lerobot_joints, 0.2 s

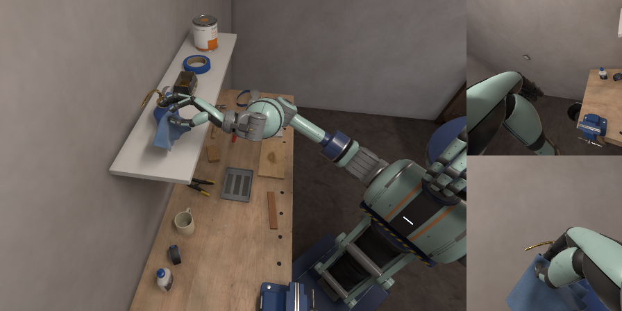R joints 129 66 -95 95 19 -76 114, 616 -531 679, 93 -25 -28, -5 -82 57, 17, tips 26 54 117, 21 66 127, 4 106 125, -13 107 121. L joints 170 -8 -105 31 131 -115 43, 313 -31 790, 0 0 -100, -100 0 0, 96, tips 15 12 123, 21 -106 124, 4 -106 125, -13 -107 122. Torso joints 491. Camera 784 -28 1144, -38 -52 -76, -81 59 0
{"right_j1.pos": 129.4, "right_j2.pos": 65.6, "right_j3.pos": -95.4, "right_j4.pos": 94.7, "right_j5.pos": 19.1, "right_j6.pos": -75.9, "right_j7.pos": 113.9, "right_grip.pos": 18, "right_thumb_x.pos": 26.2, "right_thumb_y.pos": 54.1, "right_thumb_z.pos": 117.4, "right_index_x.pos": 21.1, "right_index_y.pos": 65.5, "right_index_z.pos": 127.0, "right_middle_x.pos": 3.8, "right_middle_y.pos": 106.5, "right_middle_z.pos": 125.4, "right_ring_x.pos": -12.5, "right_ring_y.pos": 106.9, "right_ring_z.pos": 121.3, "left_j1.pos": 170.4, "left_j2.pos": -7.7, "left_j3.pos": -105.1, "left_j4.pos": 31.4, "left_j5.pos": 130.7, "left_j6.pos": -115.4, "left_j7.pos": 42.8, "left_grip.pos": 100, "left_thumb_x.pos": 15.0, "left_thumb_y.pos": 12.0, "left_thumb_z.pos": 123.1, "left_index_x.pos": 21.1, "left_index_y.pos": -105.6, "left_index_z.pos": 124.2, "left_middle_x.pos": 4.0, "left_middle_y.pos": -106.2, "left_middle_z.pos": 125.3, "left_ring_x.pos": -12.6, "left_ring_y.pos": -106.9, "left_ring_z.pos": 121.5, "t1.pos": 491.2}

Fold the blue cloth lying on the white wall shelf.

{"right_j1.pos": 126.1, "right_j2.pos": 68.4, "right_j3.pos": -96.6, "right_j4.pos": 95.2, "right_j5.pos": 10.5, "right_j6.pos": -67.8, "right_j7.pos": 117.4, "right_grip.pos": 2, "right_thumb_x.pos": 26.7, "right_thumb_y.pos": 62.1, "right_thumb_z.pos": 112.7, "right_index_x.pos": 21.5, "right_index_y.pos": 58.5, "right_index_z.pos": 125.7, "right_middle_x.pos": 4.0, "right_middle_y.pos": 106.0, "right_middle_z.pos": 125.2, "right_ring_x.pos": -12.6, "right_ring_y.pos": 106.4, "right_ring_z.pos": 122.1, "left_j1.pos": 170.4, "left_j2.pos": -7.5, "left_j3.pos": -105.1, "left_j4.pos": 31.8, "left_j5.pos": 130.7, "left_j6.pos": -115.3, "left_j7.pos": 42.9, "left_grip.pos": 100, "left_thumb_x.pos": 15.0, "left_thumb_y.pos": 12.0, "left_thumb_z.pos": 123.1, "left_index_x.pos": 21.1, "left_index_y.pos": -105.6, "left_index_z.pos": 124.2, "left_middle_x.pos": 4.0, "left_middle_y.pos": -106.2, "left_middle_z.pos": 125.3, "left_ring_x.pos": -12.6, "left_ring_y.pos": -106.9, "left_ring_z.pos": 121.5, "t1.pos": 491.2}
